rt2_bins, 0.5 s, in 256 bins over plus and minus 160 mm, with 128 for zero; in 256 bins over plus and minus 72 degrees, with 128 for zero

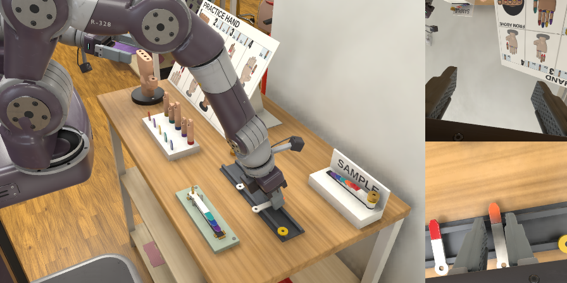R 478 -300 29, 38 0 -92, 0 -100 0, 25. L 342 184 227, 74 -64 -18, 65 76 -3, 94. Base. Camera 44 -811 668, 38 71 -59, 88 -47 0

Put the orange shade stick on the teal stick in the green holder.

0 126 128 142 128 128 122 239 128 128 128 128 128 128 0 128 128 128
